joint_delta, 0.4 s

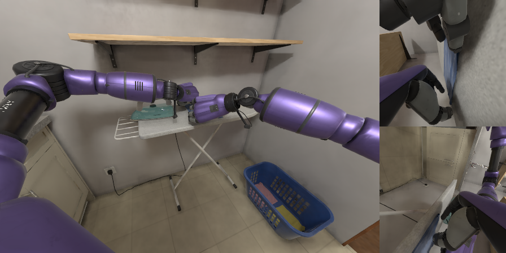R joints 104 8 -84 77 -68 33 74, 887 294 913, 68 59 -43, -70 71 -13, 36, tips 26 38 218, 26 125 220, 11 76 130, -17 70 115, -37 68 104. L joints 129 49 -119 99 33 -43 23, 1057 456 914, 64 53 -55, -70 71 -13, 36, tips 26 -39 218, 27 -126 219, 11 -76 130, -17 -70 116, -37 -68 104. Torso joints 204. Camera 202 38 1259, 78 36 -51, 41 -91 -1

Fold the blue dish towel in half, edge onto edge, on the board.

R503500512496513508502501t500500500i500500500m500500500r500500500l500500499 L524494493493549498461499t500500500i500500499m500500500r500500500l500500500
